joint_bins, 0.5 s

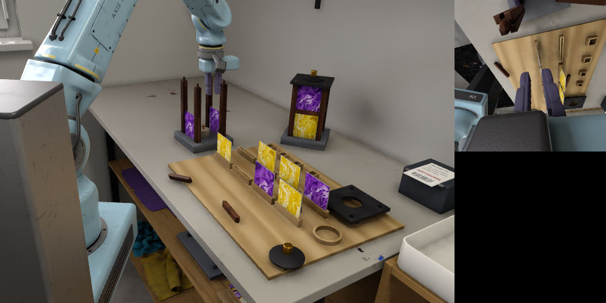R joints 27 34 3 92 -19 62 -72, 551 -231 205, 0 0 -100, 52 -85 0, 16. Torso joints 593. Base. Camera -494 -298 504, 91 1 -42, 3 -100 3

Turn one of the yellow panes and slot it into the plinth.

150 137 126 162 143 74 126 57 128 128 128 128
